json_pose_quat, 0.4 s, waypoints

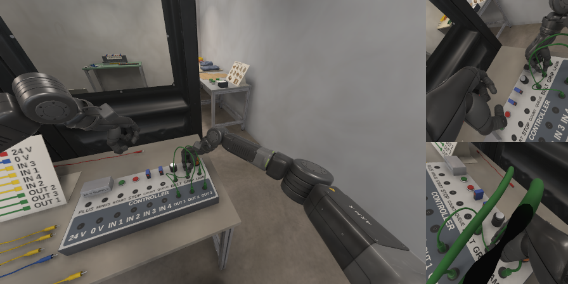R 538 117 901, -28 21 -93, 57 82 2, 0, tips 15 38 125, 16 54 126, 7 45 62, -10 42 56, -22 42 51. L 460 268 1092, 0 -1 -100, -98 22 0, 13, tips 17 -27 106, 18 -66 108, 7 -44 74, -10 -40 66, -22 -39 60. Base. Head 0 34. Camera 106 2 1384, 79 0 -61, 0 -100 0
{"right": {"position": [0.538, 0.117, 0.901], "rotation": [0.170, -0.290, -0.940, -0.062], "gripper": 0.000, "thumb": [0.015, 0.038, 0.125], "index": [0.016, 0.054, 0.126], "middle": [0.007, 0.045, 0.062], "ring": [-0.010, 0.042, 0.056], "little": [-0.022, 0.042, 0.051]}, "left": {"position": [0.460, 0.268, 1.092], "rotation": [0.003, 0.624, -0.781, 0.002], "gripper": 0.013, "thumb": [0.017, -0.027, 0.106], "index": [0.018, -0.066, 0.108], "middle": [0.007, -0.044, 0.074], "ring": [-0.010, -0.040, 0.066], "little": [-0.022, -0.039, 0.060]}, "base": [0.000, 0.000, 0.000], "head": [-0.001, 0.601]}

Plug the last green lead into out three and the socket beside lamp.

{"right": {"position": [0.537, 0.115, 0.893], "rotation": [0.170, -0.290, -0.940, -0.060], "thumb": [0.016, 0.051, 0.120], "index": [0.019, 0.039, 0.121], "little": [-0.021, 0.042, 0.051]}, "left": {"index": [0.017, -0.065, 0.108], "ring": [-0.010, -0.040, 0.065], "little": [-0.021, -0.039, 0.059]}, "head": [-0.003, 0.601]}
